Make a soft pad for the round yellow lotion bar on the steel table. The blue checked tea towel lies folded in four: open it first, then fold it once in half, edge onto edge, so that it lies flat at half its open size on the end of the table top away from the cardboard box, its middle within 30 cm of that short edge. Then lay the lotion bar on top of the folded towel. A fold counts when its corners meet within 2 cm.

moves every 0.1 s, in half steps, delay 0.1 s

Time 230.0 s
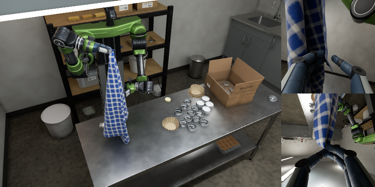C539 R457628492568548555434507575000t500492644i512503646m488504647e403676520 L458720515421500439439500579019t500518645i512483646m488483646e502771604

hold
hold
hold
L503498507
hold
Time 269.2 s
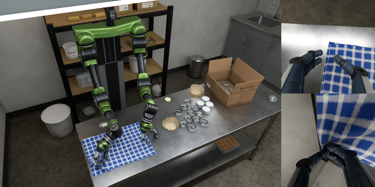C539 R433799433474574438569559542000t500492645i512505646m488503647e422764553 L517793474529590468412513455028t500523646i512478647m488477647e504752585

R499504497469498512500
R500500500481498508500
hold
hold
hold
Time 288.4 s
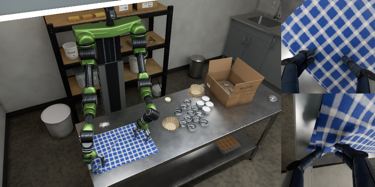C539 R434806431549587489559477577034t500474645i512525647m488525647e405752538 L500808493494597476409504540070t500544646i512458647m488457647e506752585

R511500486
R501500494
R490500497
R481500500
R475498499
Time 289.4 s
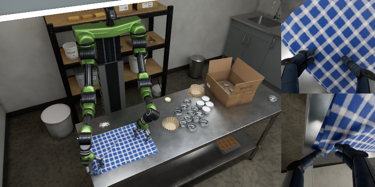C539 R431807428549587489559477577033t500475646i512525647m488525647e404747534 L500808493494597476409504540070t500544646i512458647m488457647e506752585

hold
R501498503t500498500
R501488503
R502476504t500497500
R506458506
R510448506t500501500
R510456506
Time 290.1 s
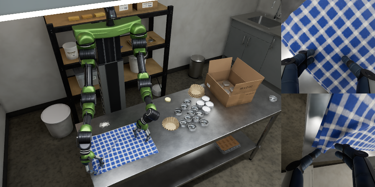C539 R432802428549587489559477577035t500472646i512525647m488525647e404748534 L500808493494597476409504540070t500544646i512458647m488457647e506752585

hold
Lt500500499
hold
hold
hold
R509506493494504494500
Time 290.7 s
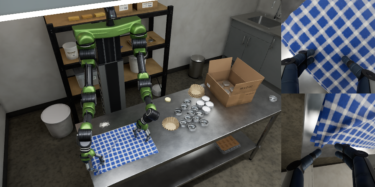C539 R432799428549587489559477577034t500474646i512525647m488525647e404748534 L500808493494597476409504540070t500544645i512458647m488457647e506752585

R516518484490508489500 Lt500500501
R520530482
R519534488494504494500
R513532494
R505528499
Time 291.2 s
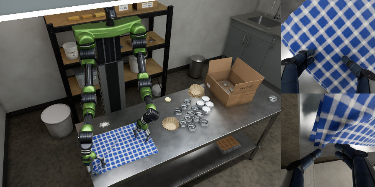C539 R436804425552584484560477576033t500474646i512525647m488525647e405746533 L500808493494597476409504540070t500544645i512458647m488457647e506752585

R496518500
R488508500
R482500499
R481498500
R481498505t500499500
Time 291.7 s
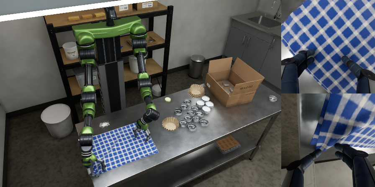C539 R434807424553583483561477576033t500475645i512525647m488525647e404744532 L500808493494597476409504540070t500544645i512458647m488457647e506752585

R483496509 Lm500501500
R489486510
R494474510
R499452513
R502436520
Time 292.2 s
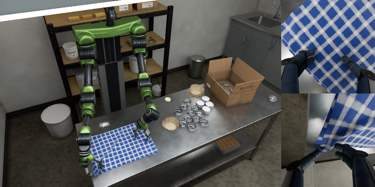C539 R431805425552583483561477576034t500474645i512525647m488525647e403748534 L500808493494597476409504540070t500544645i512458647m488457647e506752585

R503446518
R503468514
hold
hold
hold
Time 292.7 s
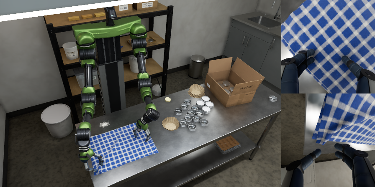C539 R432797427552583483561477576034t500474645i512525647m488525647e403750536 L500808493494597476409504540070t500544645i512458647m488457647e506752585

R507512509
R512528514
R516540516
R512540514
R508534510
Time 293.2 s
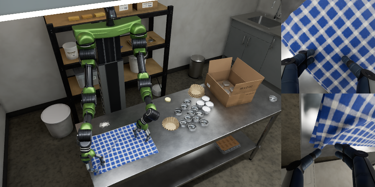C539 R433803428553583483561477576034t500474645i512525647m488525647e404752537 L500808493494597476409504540070t500544645i512458647m488457647e506752585

R505528508
R498518503
R488508500
R479502499
R475498499
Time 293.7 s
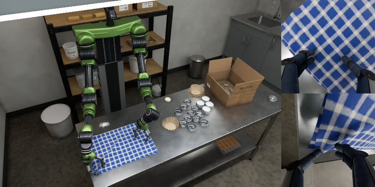C539 R432807428553583483561477576034t500474645i512525647m488525647e403753538 L500808493494597476409504540070t500544645i512458647m488457647e506752585

R481488500
R490474501
R501452503
R506438506
R508446507
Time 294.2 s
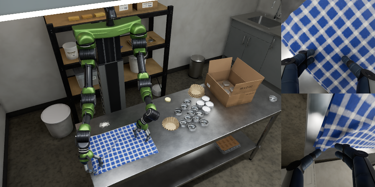C539 R430801428552583483561477576034t500474645i512525647m488525647e402753537 L500808493494597476409504540070t500544645i512458647m488457647e506752585

hold
hold
hold
hold
hold
R489490514499502502500 L508476502500496500500t500504501i500496500m500496500
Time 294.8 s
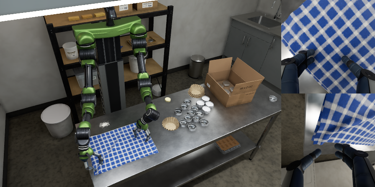C539 R431797428552583483561477576034t500474645i512525647m488525647e402753538 L500808493494597476409504540070t500544645i512458647m488457647e506752585

R478484524498504503500 L521450503501490503500
R468478534498504503500 L558426504507476509500t500503500i500497500
R466474538497504505500 L596416511511460516500t500500499m500499500
R466476538500504504500 L625412517515450521500
R467478536500504504500 L635410523518444525500
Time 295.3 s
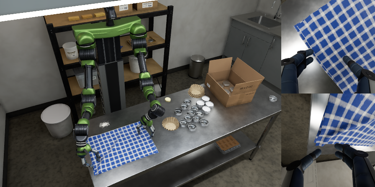C539 R425794433550584481563480575034t500474645i512525647m488525647e401758542 L510797494492597479403498526076t500547646i512454647m488454647e510750585

R467478536500504504500 L638410531517446526500
R464478537500504504500 L635408539519446527500
R464476537500506504500 L632410549519448527500
R464476537498506503500 L628408556519450527500
R466476538498504503500 L624410565519452527500
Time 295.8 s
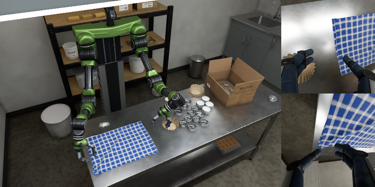C539 R417789441546586478567482572034t500474645i512525647m488525647e398765548 L540776502479597487404476482076t500547645i512454647m488454647e530744588

R463476538500504504500 L622412573520454528500
R463476538499504506500 L617414584519456530500
R463476538499504506500 L612416593521456531500
R463476538500504504500 L603420604521456531500
R459474541500506504500 L595424613523456532500
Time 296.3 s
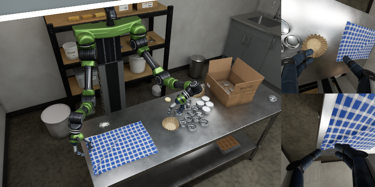C539 R410785448543587476569486571034t500474645i512525647m488525647e396769553 L564759519462592491422463449076t500547645i512454647m488454647e546741597

R455472543497506505500 L584436625526456534500
R453472547499506506500 L569452634531456535500
R451470547499506506500 L536488638535456535500
R450470549499506506500 L500528635537456532500
R448470548499506506500 L466570619535458523500
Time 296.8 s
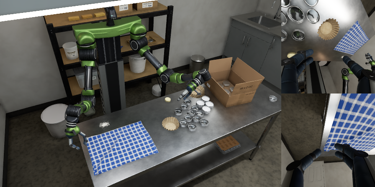C539 R400779457538588473573490567034t500474645i512525647m488525647e393773558 L575752546443582494453461421076t500547645i512454647m488454647e554750612

R452472546499506506500 L444596604532464512500
R452472546500506504500 L439612598526468499500
R452472546500506504500 L442616600520470486500
R451470547499506506500 L453612609515470474500
R450470549499508506500 L459604618513470463500
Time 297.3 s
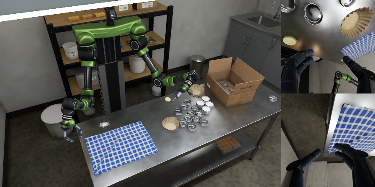C539 R391774465534589470576493565034t500474645i512525647m488525647e391775561 L565771565444583494473475407076t500547645i512454647m488454647e542769626

R449470551499508506500 L469592629513472454500
R446468551499506506500 L475580639513474447500
R445468553499506506500 L479560648516476442500
R446468551499506506500 L481542652517480440500
R452472546499506506500 L484522635516484447500
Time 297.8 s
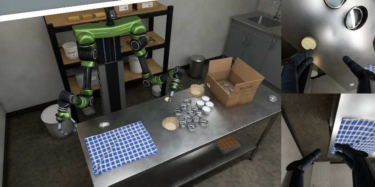C539 R379767476528590467580498560034t500474645i512525647m488525647e387777565 L560790595481598495488492401076t500547645i512454647m488454647e512787650

R462476536499506506500 L487510607513488459500
R477486523 L492502568510494476500
L497500533507498488500
hold
R501498503
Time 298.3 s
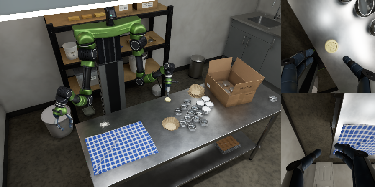C539 R373764480525591466581500558034t500474645i512525647m488525647e385777566 L558791609500600501493501400076t500547645i512454647m488454647e500790657

L501500503
hold
R509506508502500501500
R528522512509502505500
R554542519517504510500
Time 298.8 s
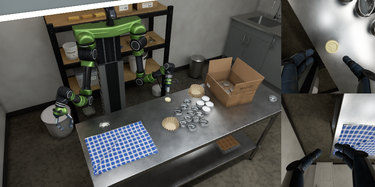C539 R375765481524591467581500558034t500474645i512525647m488525647e386778567 L558791609500600501492501400076t500547645i512454647m488454647e500790657

R581562525526506515500
R596576530533506520500
R600586532535508519500
R597592533537508520500
R589598530536508522500
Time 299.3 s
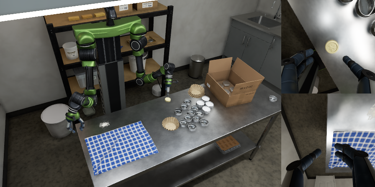C539 R393781487511599487584498554034t500474645i512525647m488525647e397780571 L558791609500600501492501400076t500547645i512454647m488454647e500790657

R576600525529506518500
R560602520521504512500
R540596515
R520584510
R508564507
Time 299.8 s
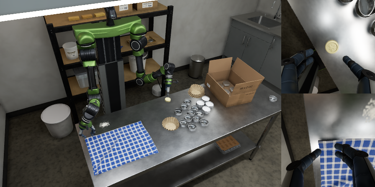C539 R404800491501600501586498551034t500474645i512525647m488525647e402782574 L558791609500600501492501400076t500547645i512454647m488454647e500790657

R501546503
R499526502
R499514502
R499492502
R499464502
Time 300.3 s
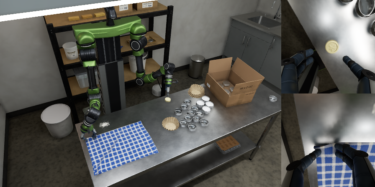C539 R405807491502600501586498551034t500474645i512525647m488525647e402783578 L558791609500600501492501400076t500547645i512454647m488454647e500790657

R491430499497500498500
R479402497491498495500
R460388490485496491500
R438386484478494487500
R421392480473494484500
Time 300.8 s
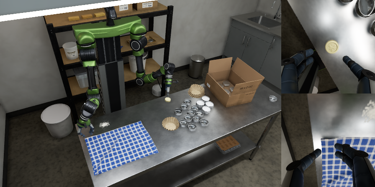C539 R399789489506600494585498553034t500474645i512525647m488525647e400781573 L558791609500600501492501400076t500547645i512454647m488454647e500790657

R409400476469494481500
R402406474466494482500
R398410471466494482500
R406418474470494484500
R422432479475494487500
